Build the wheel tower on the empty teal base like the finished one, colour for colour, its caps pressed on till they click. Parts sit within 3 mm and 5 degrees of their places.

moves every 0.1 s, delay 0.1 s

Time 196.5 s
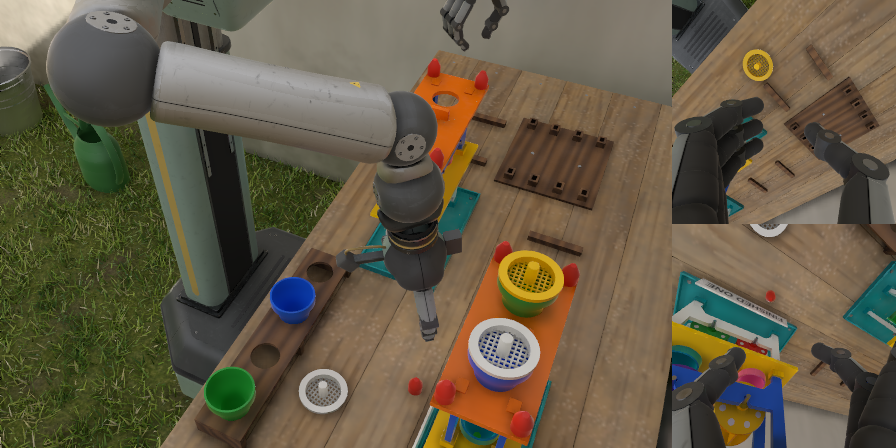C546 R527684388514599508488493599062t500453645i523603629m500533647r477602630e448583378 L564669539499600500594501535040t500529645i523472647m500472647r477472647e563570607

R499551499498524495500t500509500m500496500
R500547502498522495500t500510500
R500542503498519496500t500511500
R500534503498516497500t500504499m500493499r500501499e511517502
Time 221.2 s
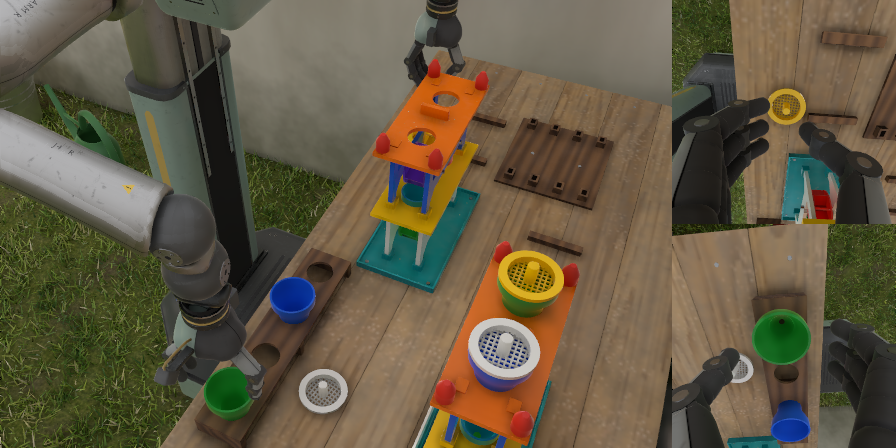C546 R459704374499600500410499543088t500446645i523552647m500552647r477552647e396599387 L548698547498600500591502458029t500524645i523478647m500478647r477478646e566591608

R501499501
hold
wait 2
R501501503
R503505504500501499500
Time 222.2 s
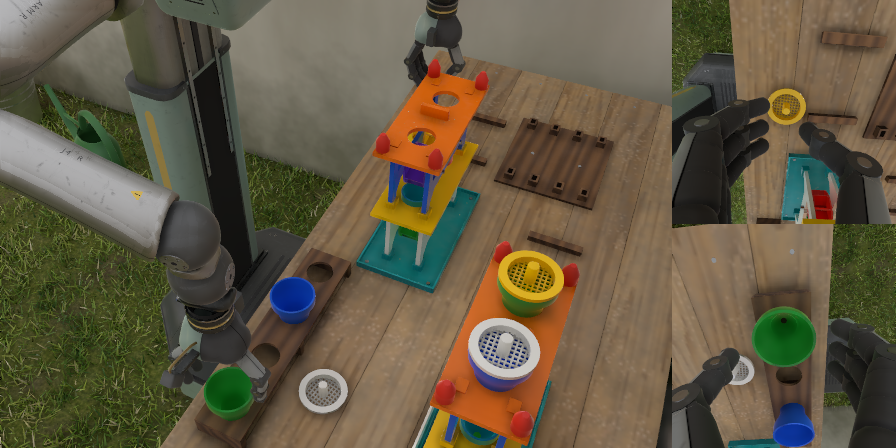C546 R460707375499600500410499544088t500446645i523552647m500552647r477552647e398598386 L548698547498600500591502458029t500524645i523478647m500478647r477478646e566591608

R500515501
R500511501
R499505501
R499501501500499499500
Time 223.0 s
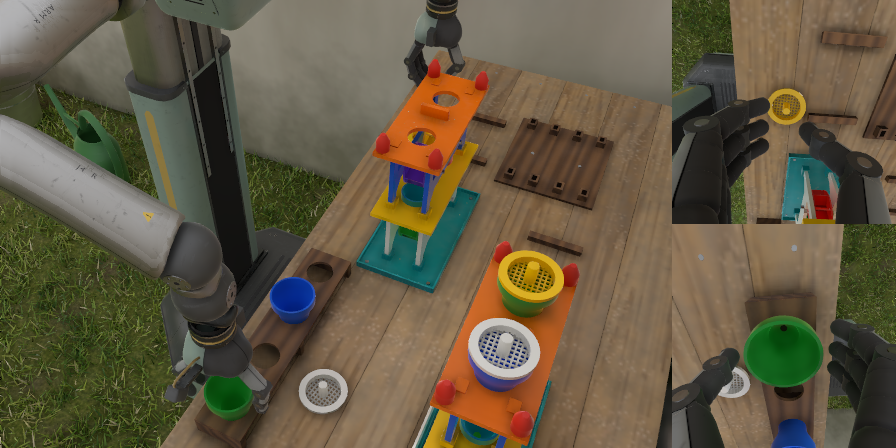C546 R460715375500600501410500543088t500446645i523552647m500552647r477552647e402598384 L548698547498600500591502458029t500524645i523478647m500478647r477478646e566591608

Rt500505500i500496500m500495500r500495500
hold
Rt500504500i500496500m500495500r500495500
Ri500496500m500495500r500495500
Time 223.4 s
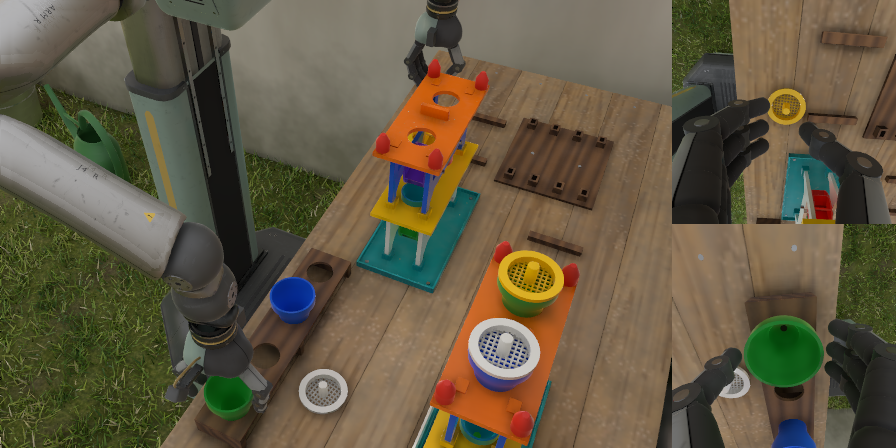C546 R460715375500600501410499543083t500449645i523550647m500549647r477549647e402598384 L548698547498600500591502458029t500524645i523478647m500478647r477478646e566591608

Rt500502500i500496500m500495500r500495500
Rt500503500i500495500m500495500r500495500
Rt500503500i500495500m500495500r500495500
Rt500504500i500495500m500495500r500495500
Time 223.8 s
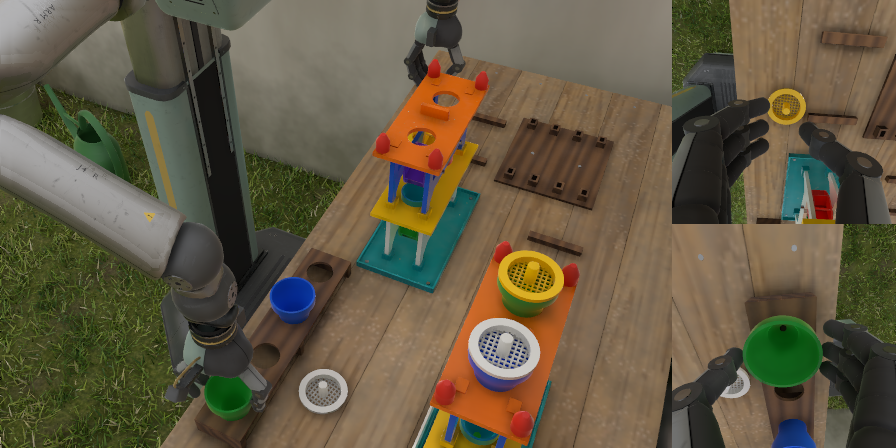C546 R460715375500600501410499543074t500452645i523545647m500543647r477543647e402598384 L548698547498600500591502458029t500524645i523478647m500478647r477478646e566591608

Rt500499500i500495500m500500499r500495500
Ri500495500m500501500r500495500
Ri500495500r500495500
Ri500495500r500495500
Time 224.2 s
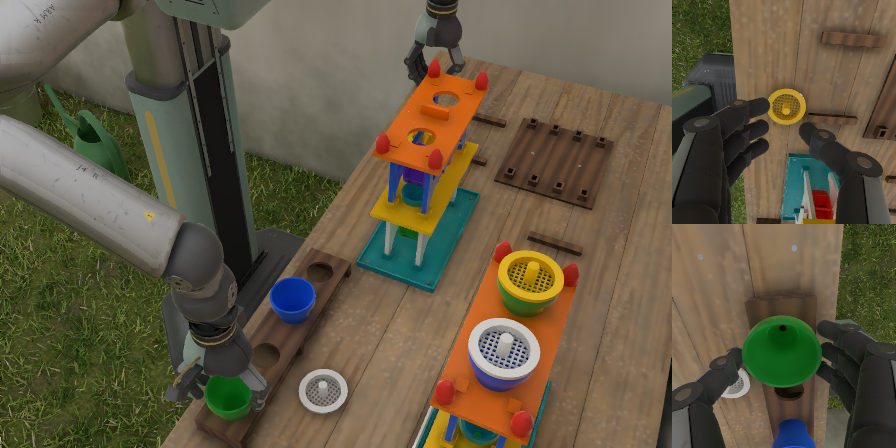C546 R460715375500600501410500543073t500452645i523539647m500543646r477537647e402598384 L548698547498600500591502458029t500524645i523478647m500478647r477478646e566591608

Ri500495500r500495500
Ri500495500r500501500
Rt500507500i500497500m500497500r500497500
Rt500522498i500492498m500490499r500490498
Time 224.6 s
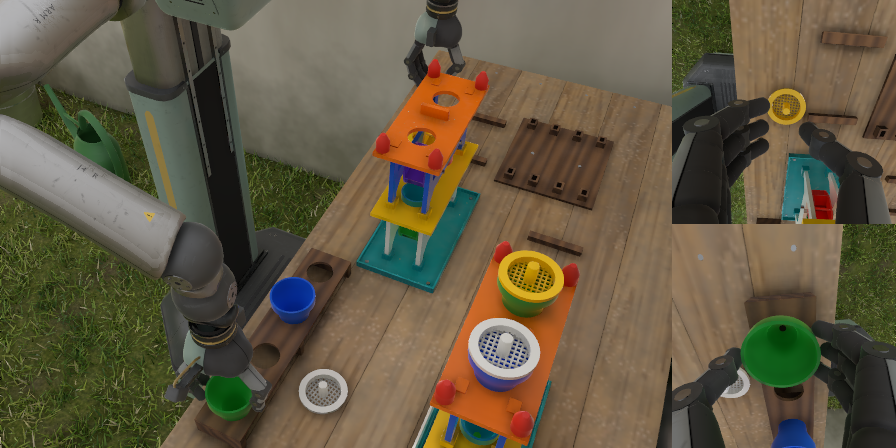C546 R460715375500600501410499543074t500451645i523534647m500543647r477534647e402598384 L548698547498600500591502458029t500524645i523478647m500478647r477478646e566591608

Rt500534494i500485497m500483498r500483497
R500497501t500536491i500481495m500482497r500480495
R499489501t500537491i500479495m500480497r500478495
R500479502m500479497
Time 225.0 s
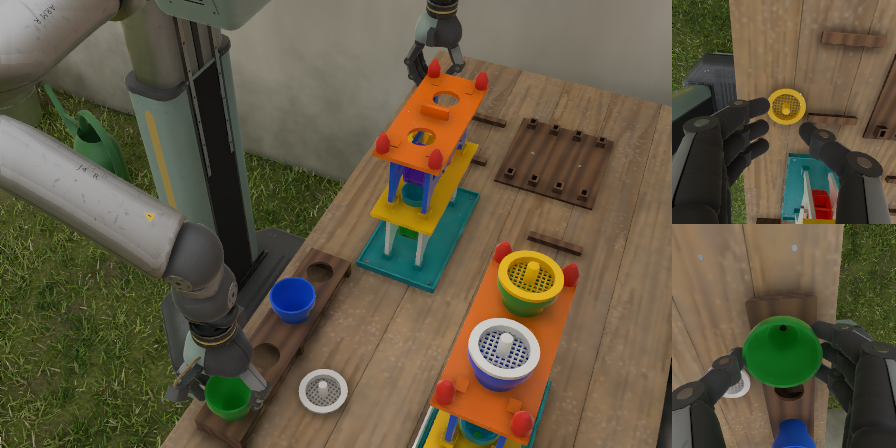C546 R460715375500600501410499543068t500456645i523534647m500541647r477534647e402598384 L548698547498600501591502458029t500524645i523478647m500478647r477478646e566591608

R504470503t500536491
R512463505
R525464509
R537469513
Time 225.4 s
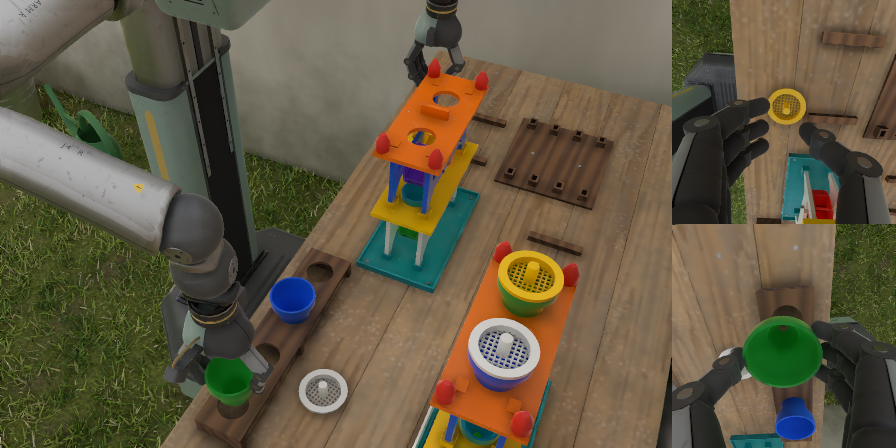C546 R463702376500600500410500543068t500456645i523534647m500541647r477533647e398598386 L548698547498600500591502458029t500524645i523478647m500478647r477478646e566591608

R545471515
R547473517
R546475517
R544475516
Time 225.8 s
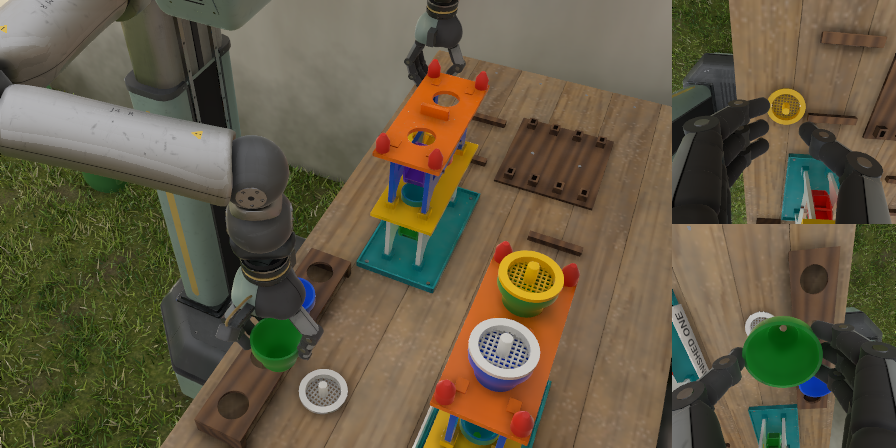C546 R478691381500600500410500543068t500456645i523534647m500541647r477533647e413593380 L548698547498600501591502458029t500524645i523478647m500478647r477478646e566591608

R545474516
R544474517
R542471519e544476499
R538466521e541468503
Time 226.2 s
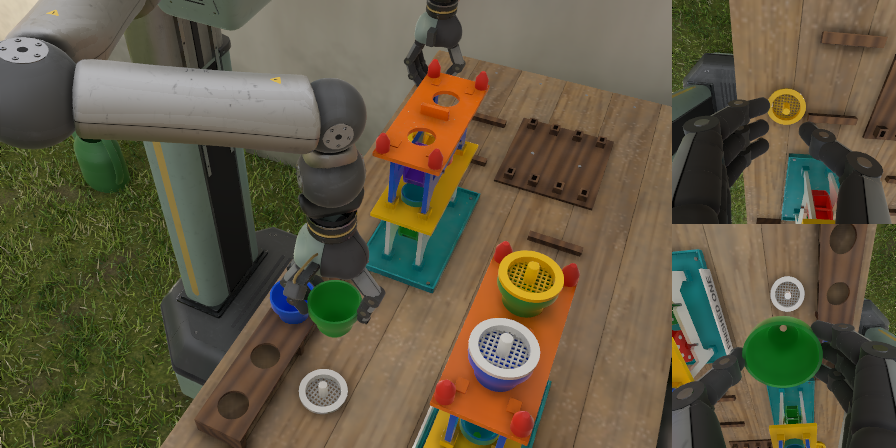C546 R500679389499600500410499543068t500456645i523534647m500541647r477533647e432587377 L548698547498600501591502458029t500524645i523478647m500478647r477478646e566591608

R527461523e529464506
R518456527e521465508
R507455529e511466509
R501455532e506462512
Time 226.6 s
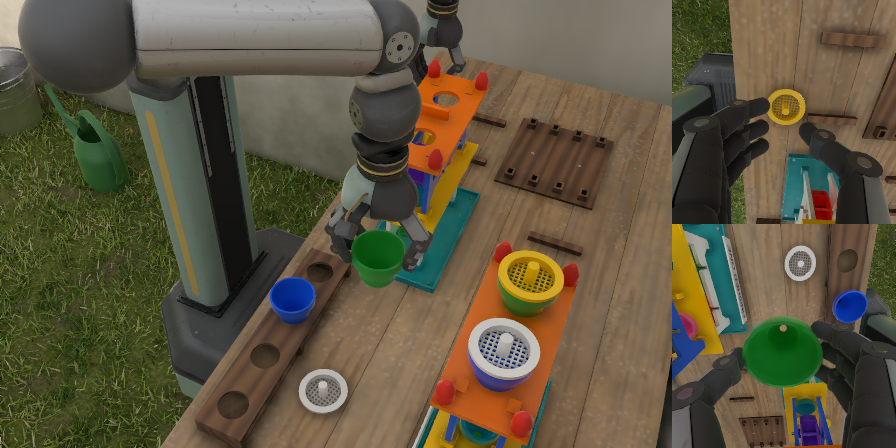C546 R513663399499600500410500543068t500456645i523534647m500541647r477533647e446573380 L548699547498600500591502458029t500524645i523478647m500478647r477478646e566591608

R501461536e509463514
R506466541e516464517
R513475546e525467519
R518484548e532474520
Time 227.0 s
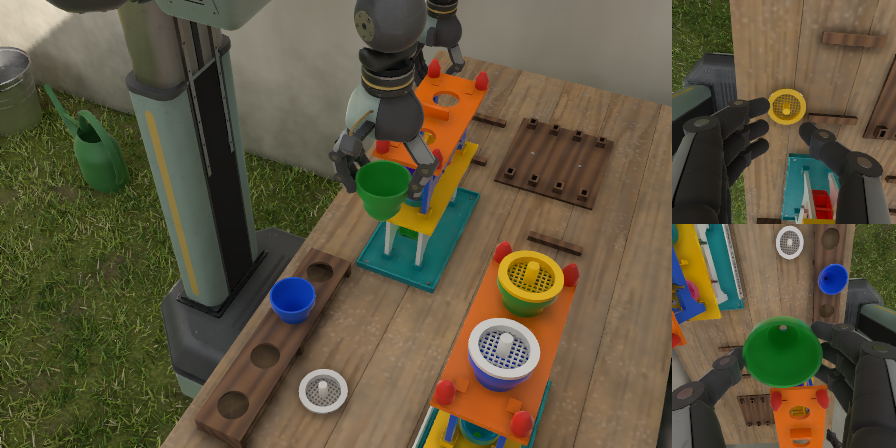C546 R514646414500600499410500543068t500456645i523534647m500541647r477533647e450556386 L548698547498600500591502458029t500524645i523478647m500478647r477478646e566591608

R520490549e537482520
R521493549e539487521
R522495549e541489523
R523495549e541491526
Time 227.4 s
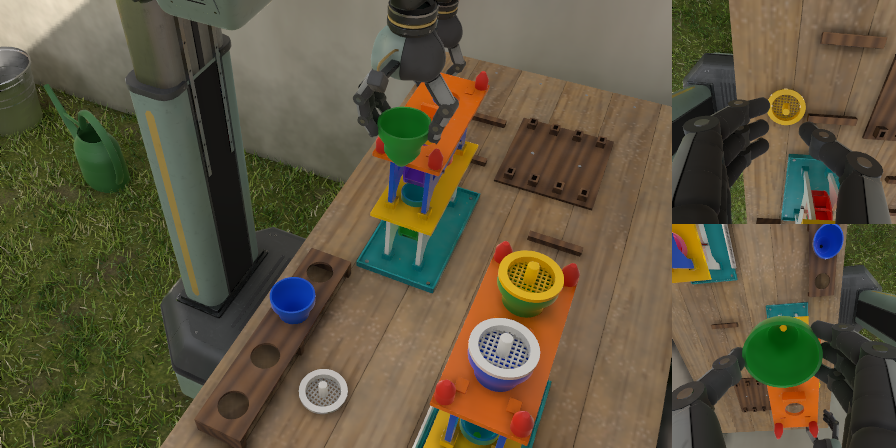C546 R523640435499600499410500544068t500456645i523534647m500541647r477533647e465547396 L548699547498600500591502458029t500524645i523478647m500478647r477478646e566591608

R522495549e539493528
R521495548e537495530
R522494549e536495533
R522495549e535497535
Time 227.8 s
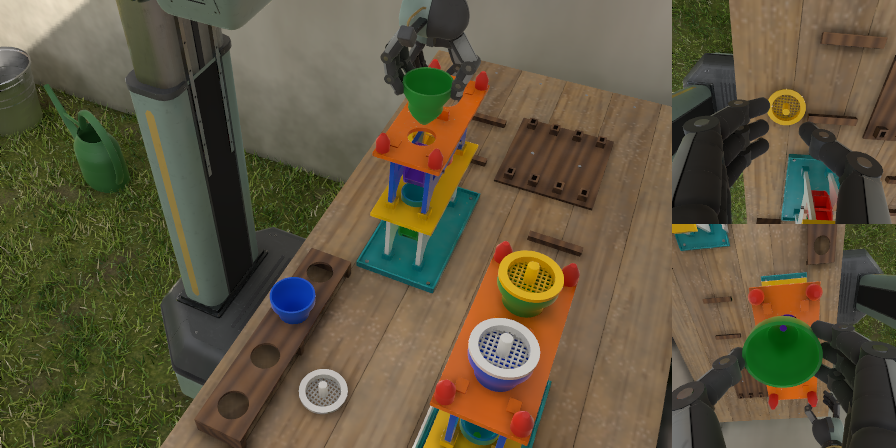C546 R533639456499600499410500544068t500456645i523534647m500541647r477533647e482543409 L548699547498600500591502458029t500524645i523478647m500478647r477478646e566591608

R521498548e533500537
R520503544e531503536
R514516532
R507527517
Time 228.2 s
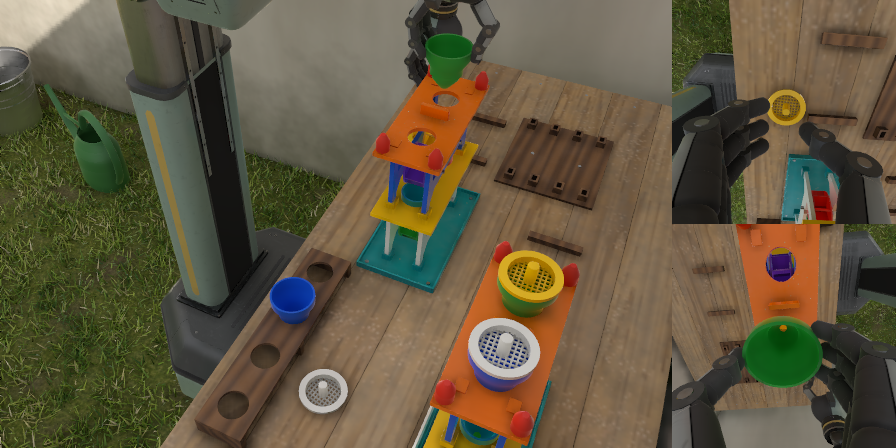C546 R542638475499600499410500544068t500456645i523534647m500541647r477533647e496542425 L548699547498600500591502458029t500524645i523478647m500478647r477478646e566591608

R502529506
R499523500
R498512499
hold
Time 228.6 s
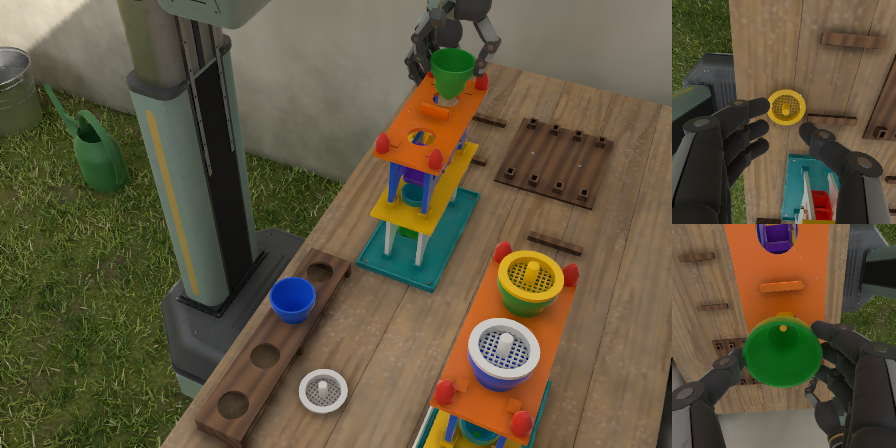C546 R545650482499600499410500544068t500456645i523534647m500541647r477533647e503549428 L548699547498600500591502458029t500524645i523478647m500478647r477478646e567591608

hold
hold
hold
R498499498
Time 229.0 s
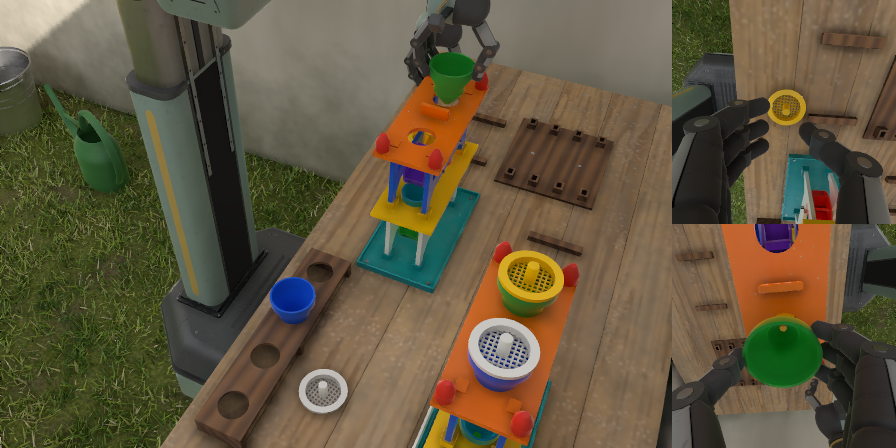C546 R545651483500600499410500544068t500456645i523534647m500541647r477533647e503550428 L548699547498600500591502458029t500524645i523478647m500478647r477478646e566591608

hold
R498499498
R498499499
hold
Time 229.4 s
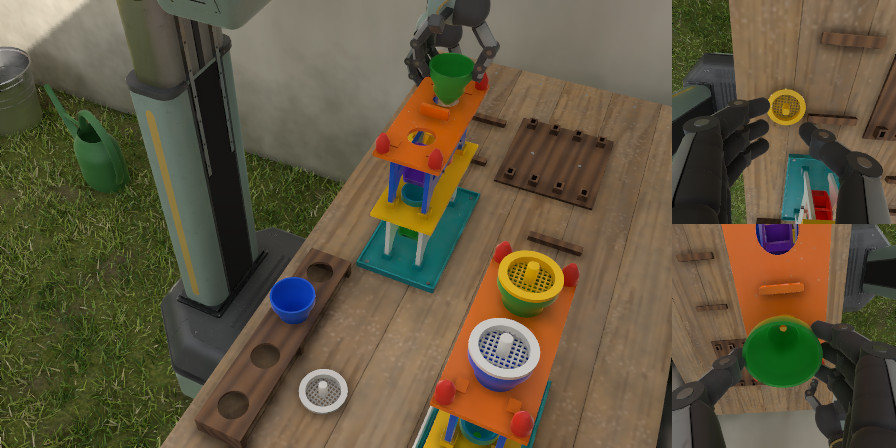C546 R545651482500600499410500544068t500456645i523534647m500541647r477533647e503550428 L548699547498600500591502458029t500524645i523478647m500478647r477478646e566591608

hold
R498501500
R497502501
R496503501500500499500
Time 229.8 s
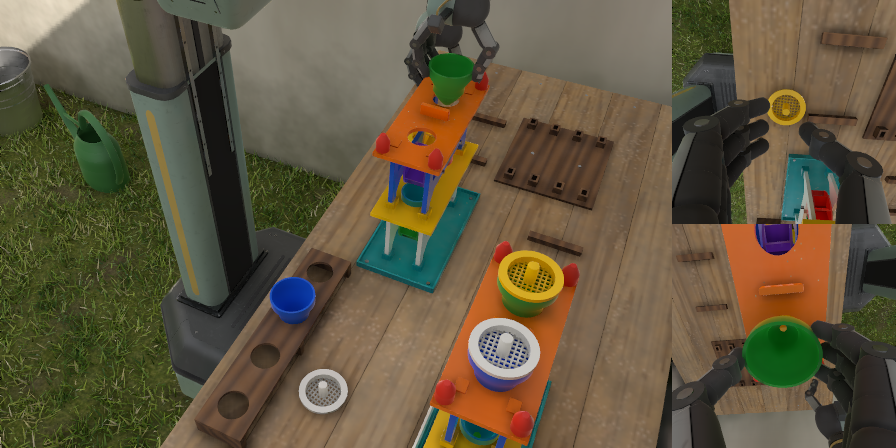C546 R545651482500600499410500544068t500456645i523534647m500541647r477533647e503550428 L548699547498600500591502458029t500524645i523478647m500478647r477478646e566591608

R496504501
R497505500
R499504499
R499504499
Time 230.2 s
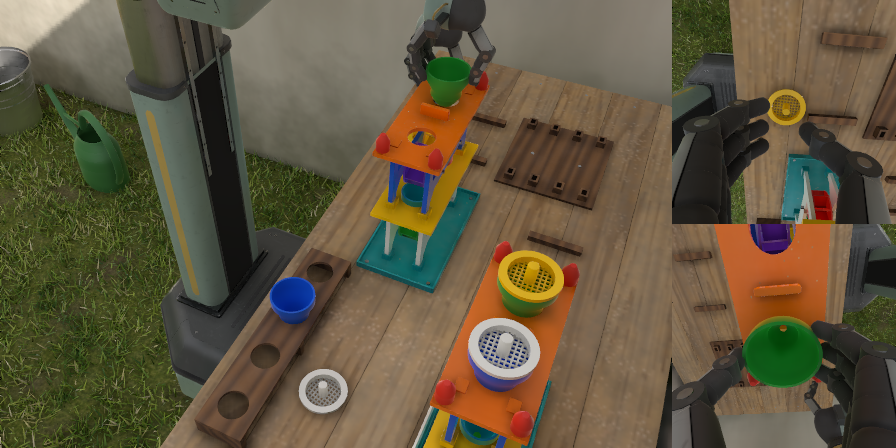C546 R544653482500600499410501544068t500456645i523534647m500541647r477533647e504551428 L548698547498600500591502458029t500524645i523478647m500478647r477478646e566591608

R498504500
R498505500
R499504500
R499503499
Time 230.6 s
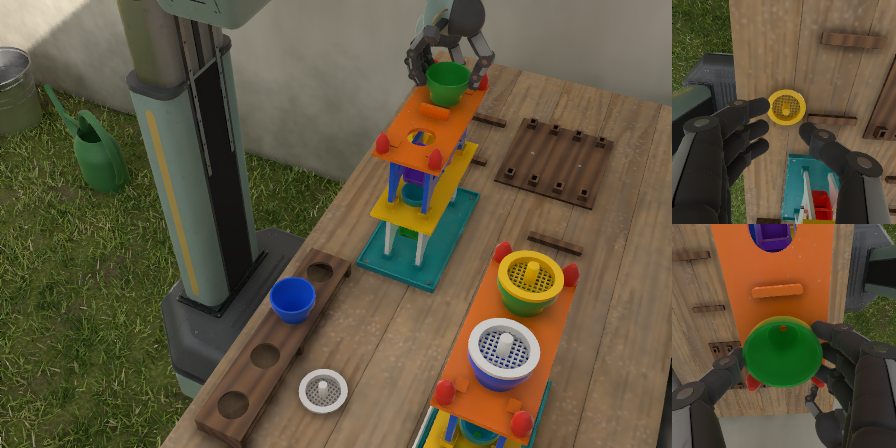C546 R544655483500600499410501544068t500456645i523534647m500541647r477533647e505552428 L548699547498600500591502458029t500524645i523478647m500478647r477478646e566591608

R498502499
hold
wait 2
R499499499
hold
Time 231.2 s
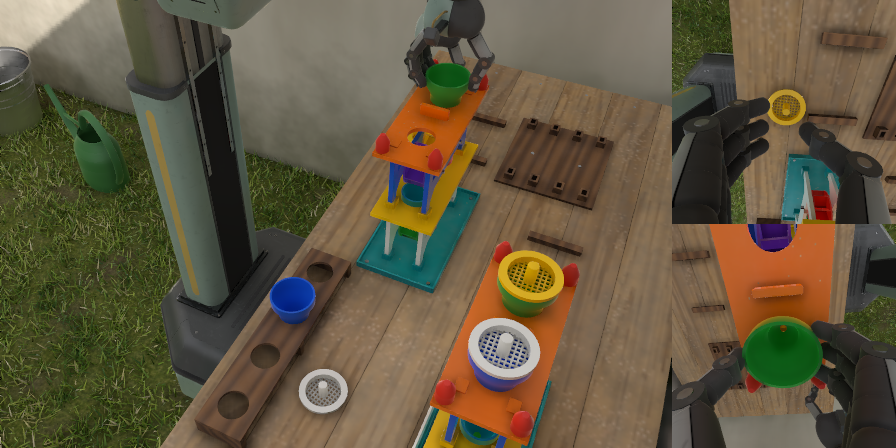C546 R544656483500600499410501544068t500456645i523534647m500541647r477533647e505553427 L548699547498600500591502458029t500524645i523478647m500478647r477478646e566591608

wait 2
R498501500t500524496i500486497m500486498r500486497
Rt500506500i500497500m500497500r500496500
Rt500499500i500501500m500501500r500501500
hold
Ri500501500m500501500r500501500
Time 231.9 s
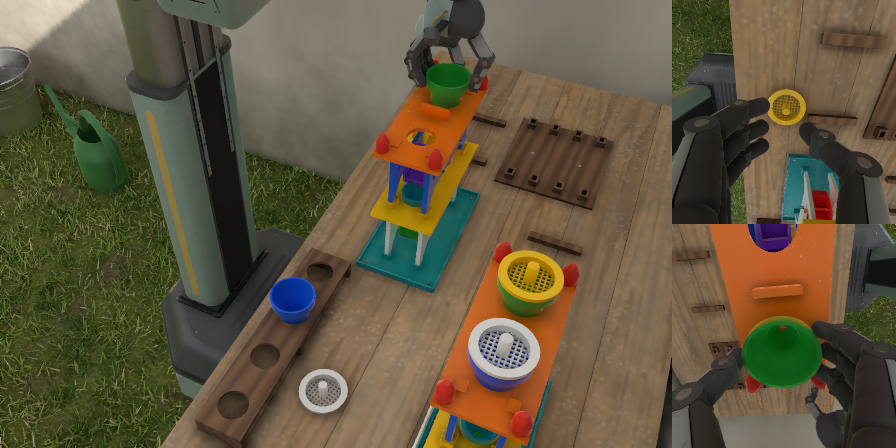C546 R544656482500600499410501544071t500453645i523535647m500542647r477535647e505553427 L548698547498600500591502458029t500524645i523478647m500478647r477478646e566591608

Rt500500501i500501500m500501500r500501500
R498501500t500497500i500503500m500504500r500504500
R498499499t500493500i500511500m500507500r500511500
R498488498t500490500i500516500m500510500r500517500
R497478495t500493500r500513500
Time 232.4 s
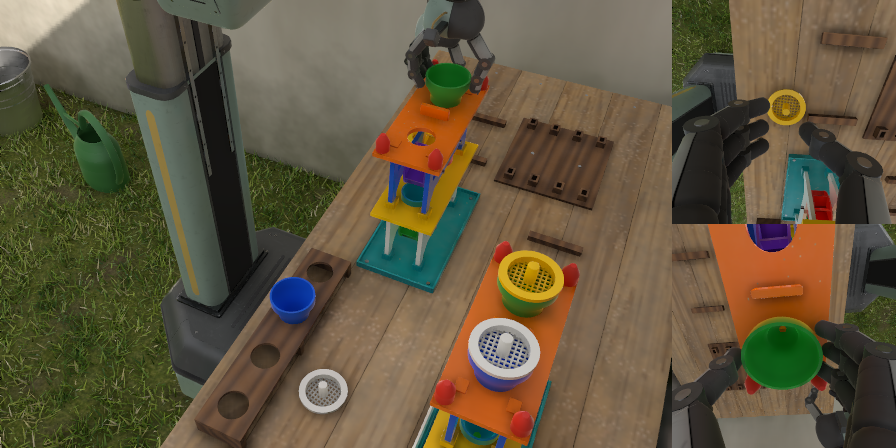C546 R544656482500600499410501544078t500450645i523539647m500546647r477540647e505553427 L548699547498600500591502458029t500524645i523478647m500478647r477478646e566591608

R494476481t500497500m500503500
R491480466t500501500
R488488454t500502500
R486496449e471497468
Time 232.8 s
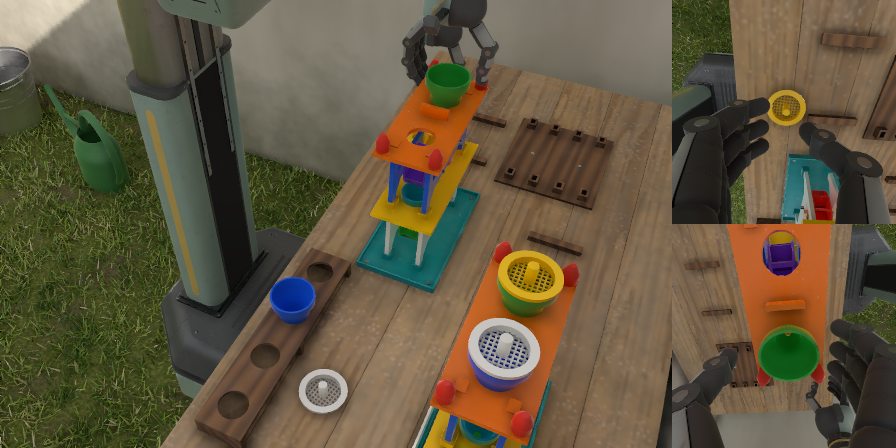C546 R542647475501600499410501544090t500445645i523552647m500552647r477552647e498548421 L548699547498600500591502458029t500524645i523478647m500478647r477478646e566591608

R486499448e470499470
R486500448e469502471
R484502448e468505472
R481505451e469507473
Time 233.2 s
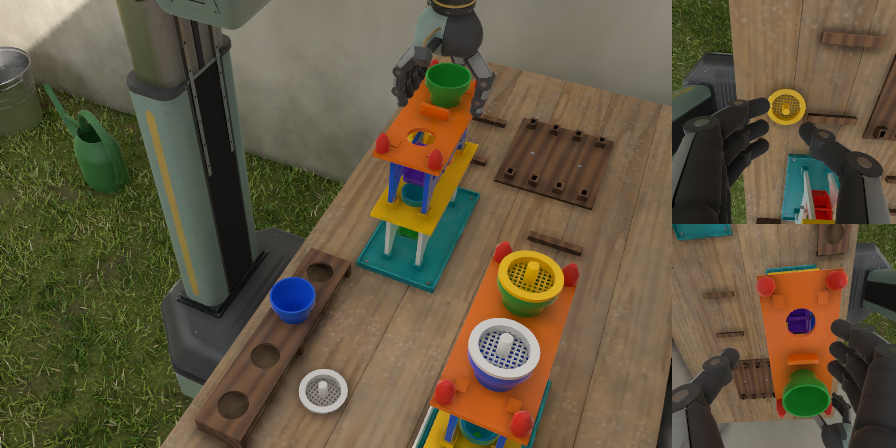C546 R537646452500600500410500544089t500446645i523552647m500552647r477552647e484548406 L548699547498600500591502458029t500524645i523478647m500478647r477478646e566591608

R475512456e469511474
R470519461e470514476
R465526469
R462531478
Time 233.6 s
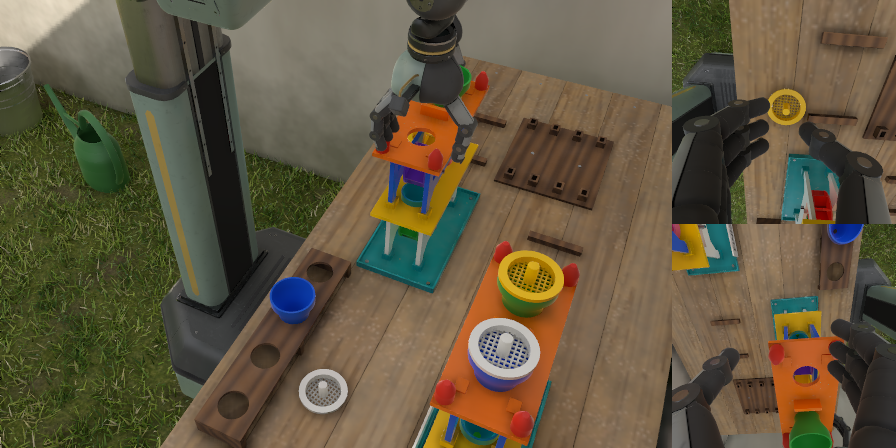C546 R527652433500600500410500543089t500446645i523552647m500552647r477552647e470552394 L548699547498600500591502458029t500524645i523478647m500478647r477478646e566591608

R461534486
R461534490e476530481
R460535490e474535482
R460536490e472537484
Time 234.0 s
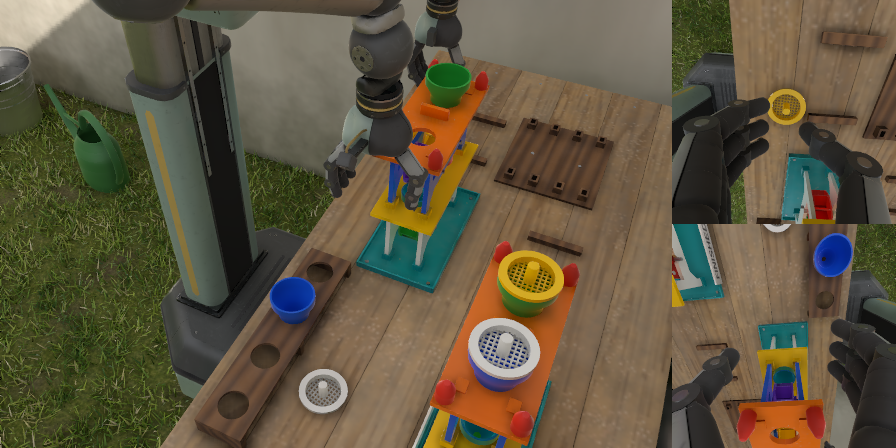C546 R511666425500600500410500543089t500446645i523552647m500552647r477552647e457563385 L548698547498600500591502458029t500524645i523478647m500478647r477478646e566591608

R460536490e469537487
R461536490e467538490
R462535491499500501500e466535492
R463537491e466535496
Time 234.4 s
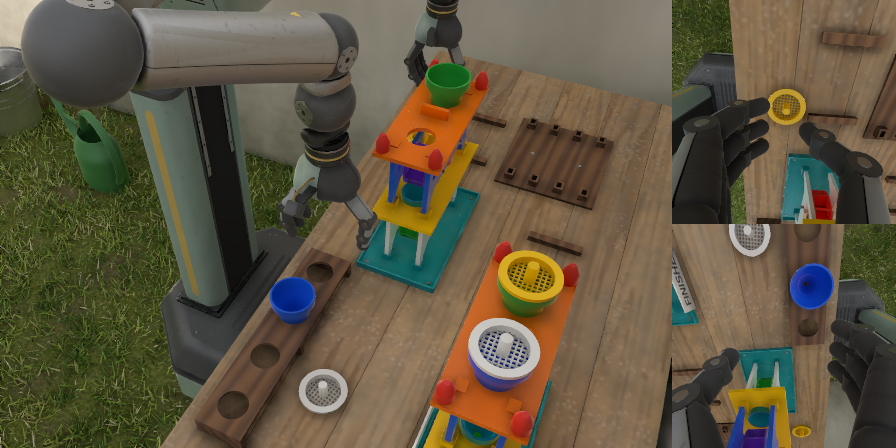C546 R494682420500600500410500543089t500446645i523552647m500552647r477552647e443580378 L548698547498600500591502458029t500524645i523478647m500478647r477478646e566591608

R470536493e471531499 Le501501499
R479534495e480525500
R488530498e491520500
R496522500e499515500
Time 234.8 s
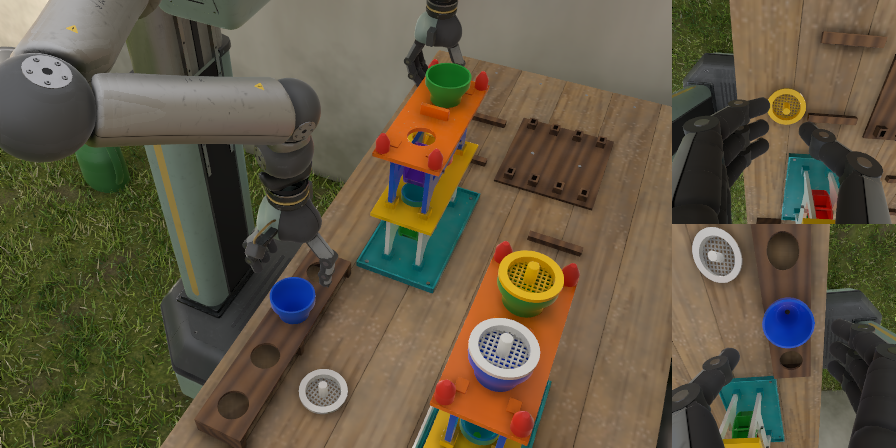C546 R481698417499600500410500543089t500446645i523552647m500552647r477552647e430593377 L548698547498600500591502458029t500524645i523478647m500478647r477478646e566591608

R499512501
hold
hold
hold
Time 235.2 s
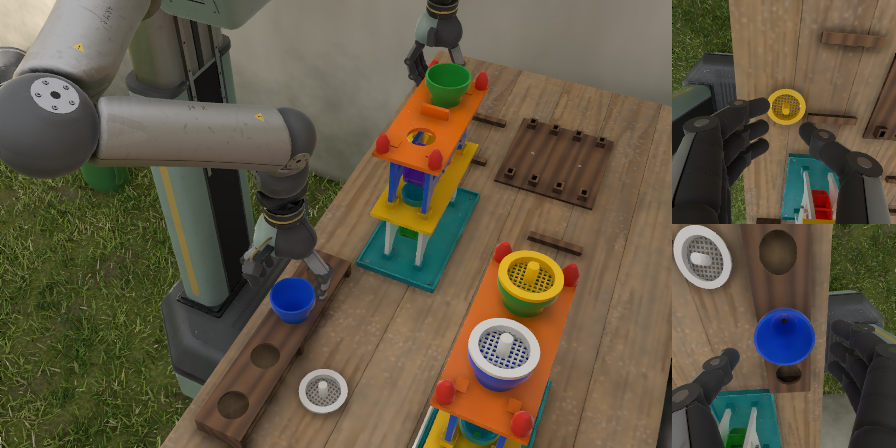C546 R480705416499600499410500543089t500446645i523552647m500552647r477552647e430597377 L548698547498600500591502458029t500524645i523478647m500478647r477478646e566591608

hold
hold
R501499502
hold
hold
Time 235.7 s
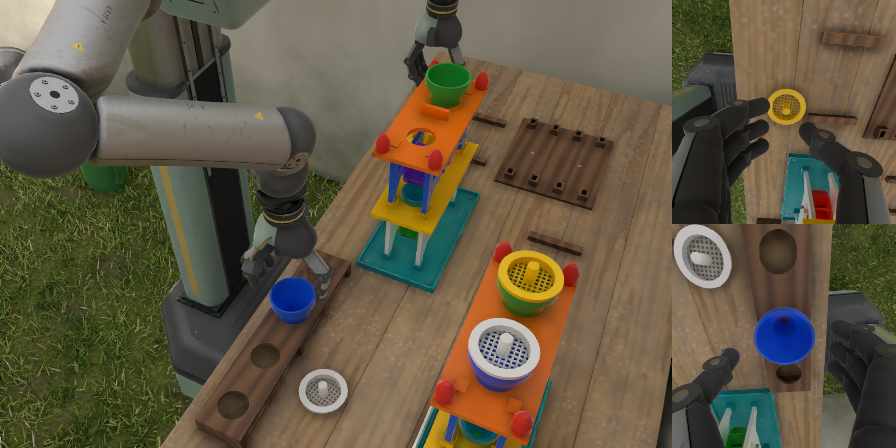C546 R480704417500600499410500543089t500446645i523552647m500552647r477552647e430597377 L548698547498600500591502458029t500524645i523478647m500478647r477478646e566591608

hold
R499507501
R498515502501499500500
R498518501
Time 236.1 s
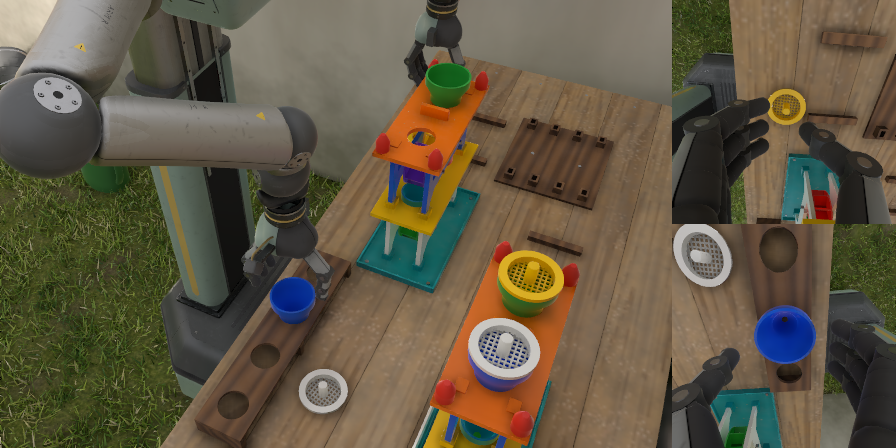C546 R480706417500600499410500543089t500446645i523552647m500552647r477552647e431598377 L548698547498600500591502458029t500524645i523478647m500478647r477478646e566591608

R499517500
R499514501
R499510501
R499505501
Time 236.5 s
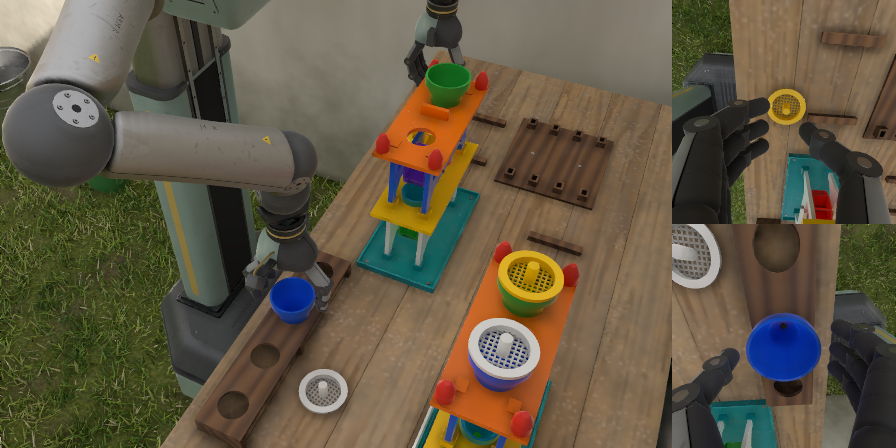C546 R480713417499600500409499542089t500446645i523552647m500552647r477552647e433601377 L548698547498600500591502458029t500524645i523478647m500478647r477478646e566591608

hold
hold
Rt500503500i500497500m500497500r500497500
Rt500505500i500495500m500495500r500496500
Rm500495500r500496500
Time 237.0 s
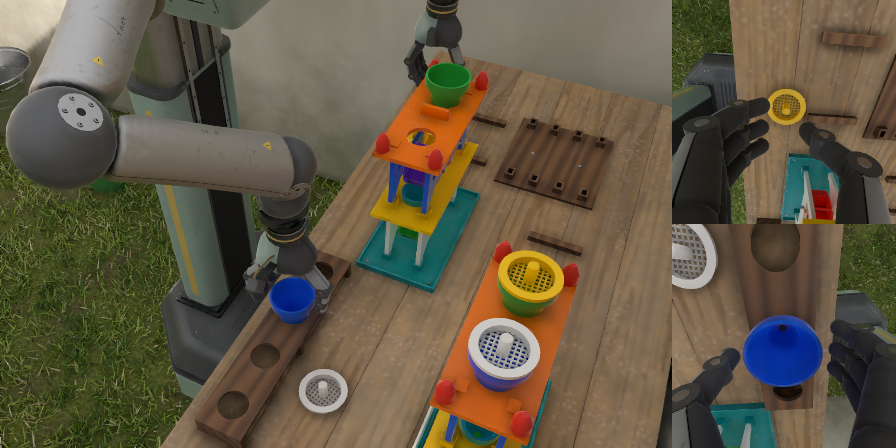C546 R480715417499600501409499542086t500447645i523551647m500551647r477551647e433601377 L548698547498600500591502458029t500524645i523478647m500478647r477478646e566591608

Ri500495500m500495500r500496500
Rt500502500i500495500m500495500r500496500
Rt500502500i500495500m500495500r500496500
Rt500503500i500495500m500495500r500495500
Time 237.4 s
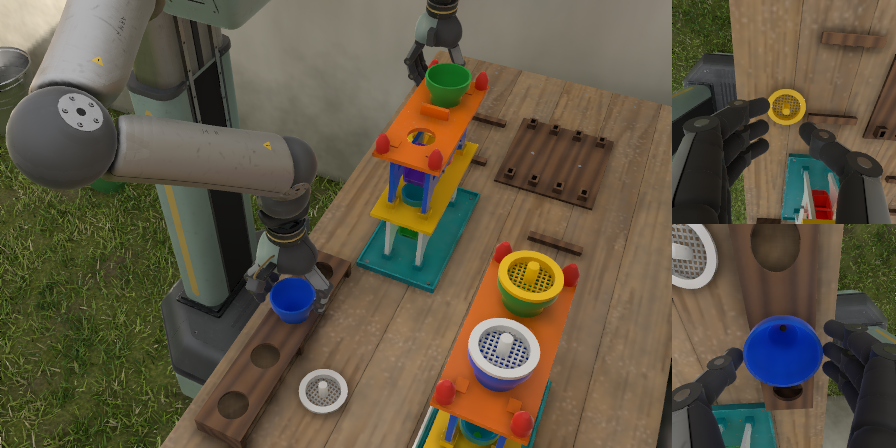C546 R480715417499600501409499542077t500451645i523545647m500545647r477546647e433601377 L548698547498600500591502458029t500524645i523478647m500478647r477478646e566591608

Rt500504500i500495500m500495500r500495500
Rt500504500i500495500m500495500r500495500
Rt500499500i500495500m500500499r500495500
Ri500495500m500501500r500495500
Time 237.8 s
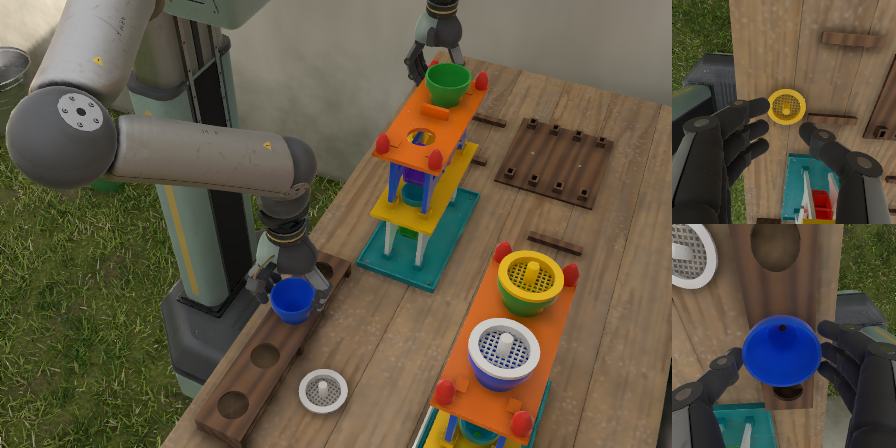C546 R480715417499600500409499542072t500453645i523539647m500542647r477541647e433601377 L548698547498600500591502458029t500524645i523478647m500478647r477478646e566591608

Ri500495500r500495500
Ri500495500r500495500
Ri500499500r500495500
Rr500495500
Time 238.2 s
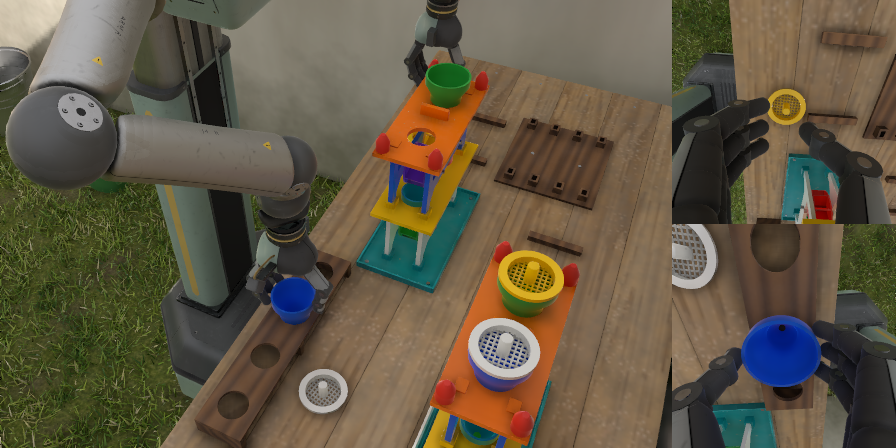C546 R480715417499600500409499542074t500451645i523535647m500543647r477535647e433601377 L548698547498600500591502458029t500524645i523478647m500478647r477478646e566591608

Rt500501500r500499500
Rt500515499i500493499m500493500r500494499
Rt500529496i500486497m500486499r500487497
Rt500538491i500480495m500481497r500481495
Rr500481495
R499494501t500536491i500479495m500480497r500479495
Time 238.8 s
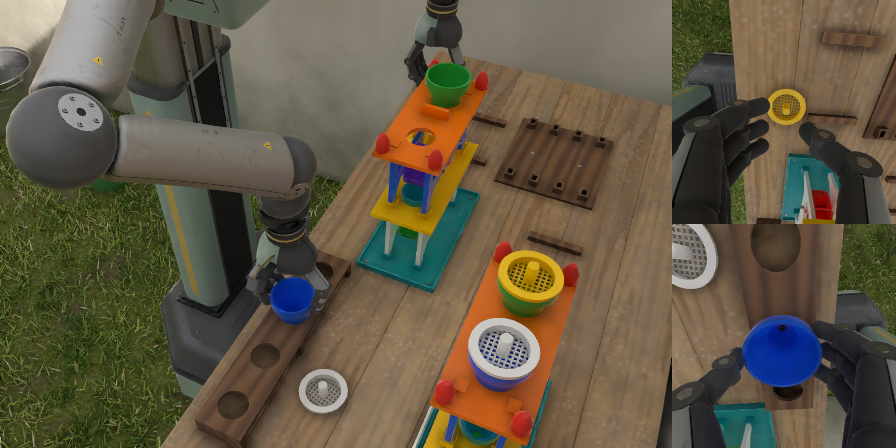C546 R480715417499600500409499542068t500455645i523534646m500541647r477533647e433601377 L548698547498600500591502458029t500524645i523478647m500478647r477478646e566591608

R499485501
R501475501
R503465502
R508458503
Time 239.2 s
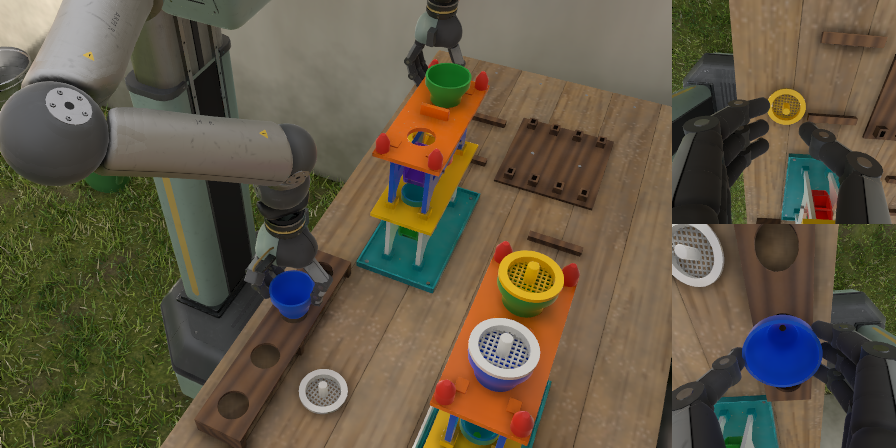C546 R480710417500600500409499542068t500456645i523534646m500541647r477533647e431599377 L548698547498600500591502458029t500524645i523478647m500478647r477478646e566591608

R515454505
R521453507e519479498 Le500500498
R525453508e526476499
R527453508e529468501
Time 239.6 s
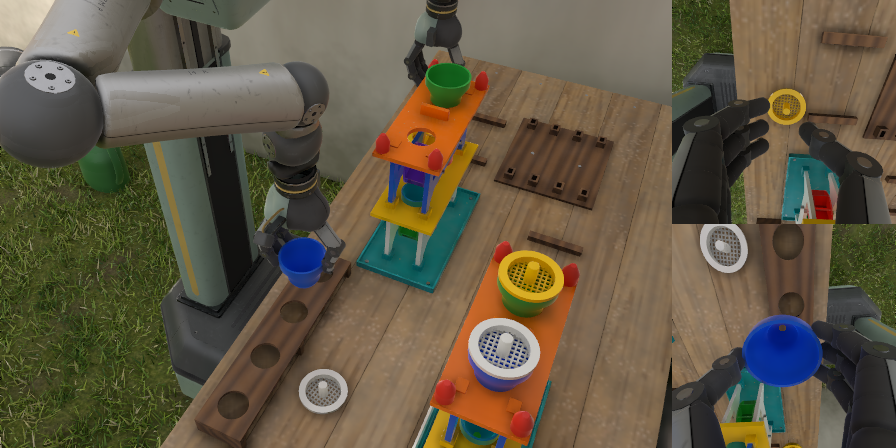C546 R486690419500600500409500542068t500456645i523534646m500541647r477533647e434592377 L548698547498600501591502458029t500524645i523478647m500478647r477478646e566591608

R526453508e528460504
R525454508e524457507
R526454508e522458510
R527453509e522456514
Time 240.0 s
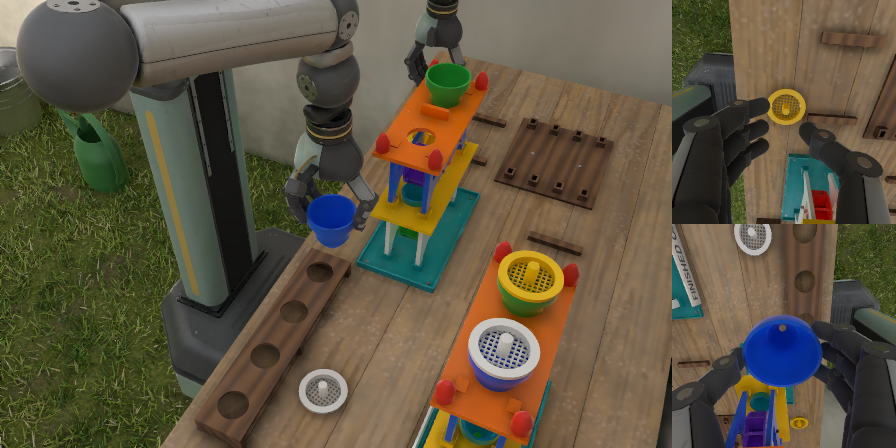C546 R498670422499600500409500542068t500456645i523534646m500541647r477533647e445576379 L548699547498600500591502458029t500524645i523478647m500478647r477478646e567591608

R526455510500500500500e520459516
R527458514e521460519
R529463522e527464522
R529472529e533473522
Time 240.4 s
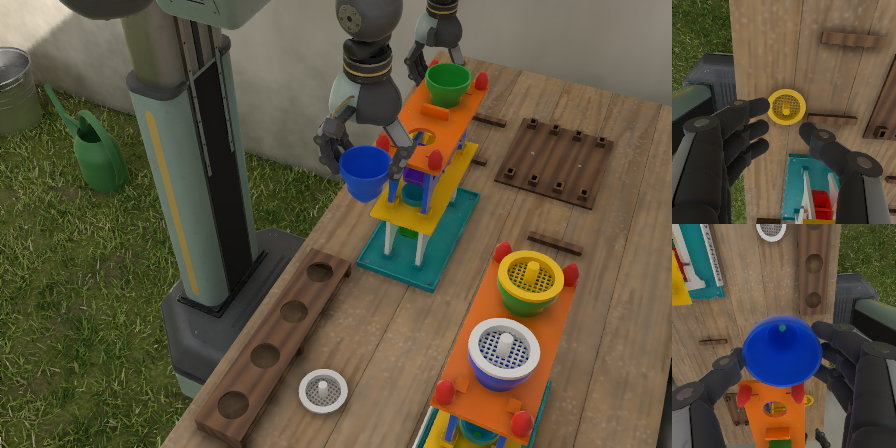C546 R508652426499600500410500543068t500456645i523534646m500541647r477533647e453558386 L548698547498600500591502458029t500524645i523478647m500478647r477478646e566591608

R530481537e539480524
R527492541
R525498544
R522505541
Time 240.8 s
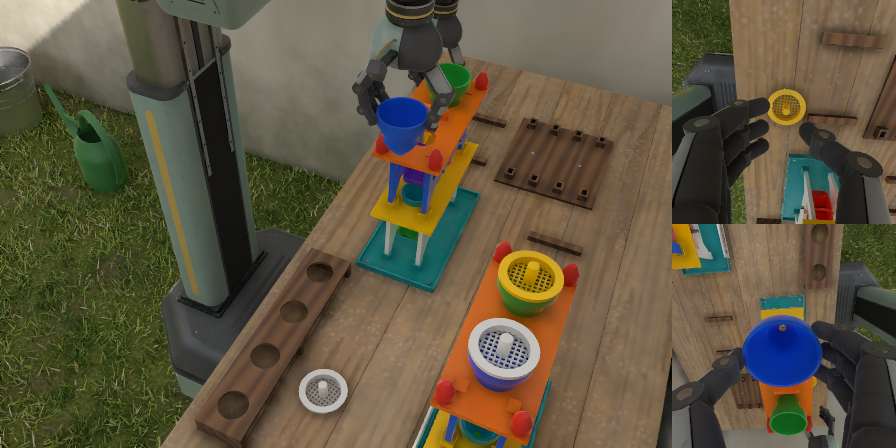C546 R523641442499600499410500543068t500456645i523534646m500541647r477533647e469548397 L548699547498600500591502458029t500524645i523478647m500478647r477478646e566591608

R518513535
R512518524e528506515
R505521511
R500516503
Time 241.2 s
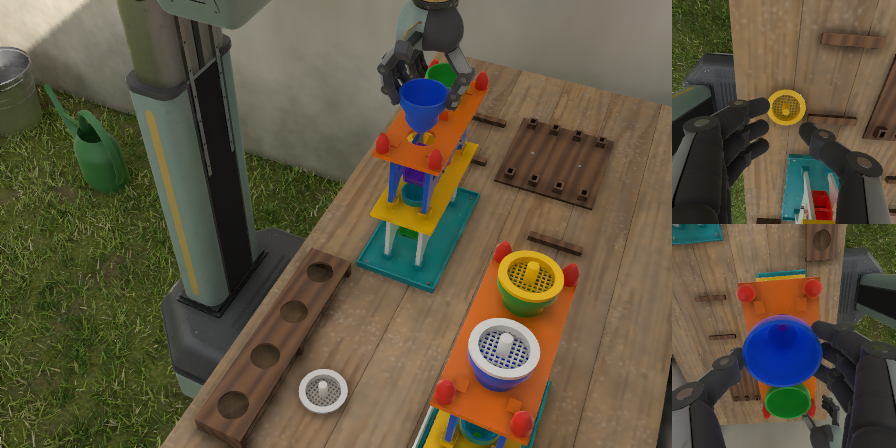C546 R531646457499600499410499543068t500456645i523534646m500541647r477533647e485549406 L548699547498600500591502458029t500524645i523478647m500478647r477478646e566591608

R498507499
R498501499
hold
R499499500
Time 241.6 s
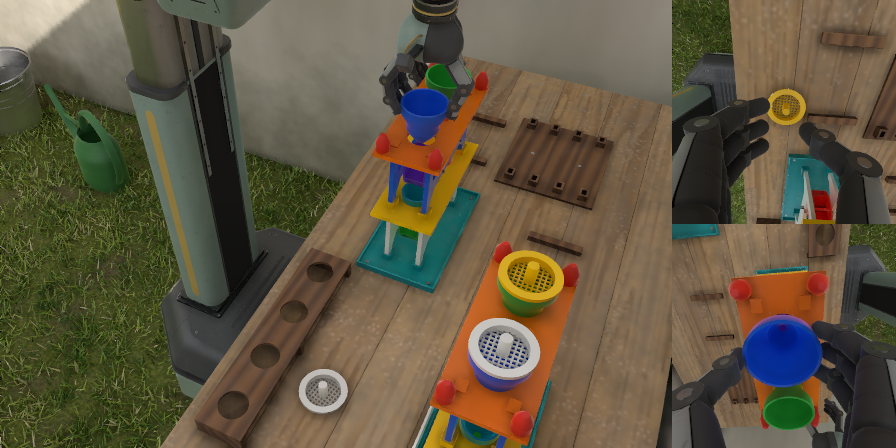C546 R532651458499600499410500543068t500456645i523534646m500541647r477533647e487551406 L548698547498600500591502458029t500524645i523478647m500478647r477478646e566591608

hold
hold
R498499498
hold
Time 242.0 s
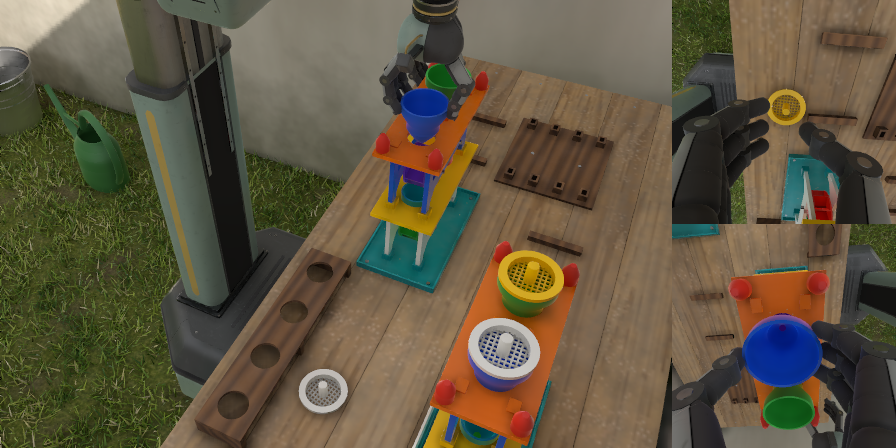C546 R532651458499600500410500543068t500456645i523534646m500541647r477533647e487551406 L548699547498600500591502458029t500524645i523478647m500478647r477478646e566591608

hold
hold
R499500500
R499502500
R499504501
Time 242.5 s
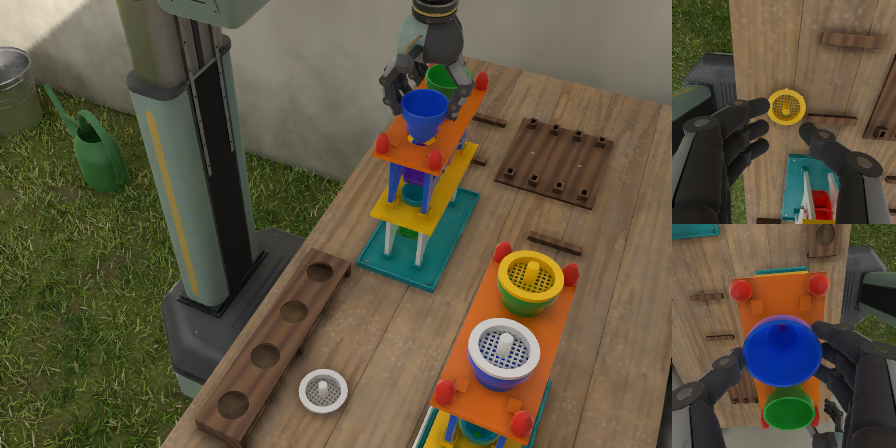C546 R532651458499600500410500543068t500456645i523534646m500541647r477533647e487551406 L548698547498600500591502458029t500524645i523478647m500478647r477478646e566591608

R498505501
R498504500
R498504499
R499504499
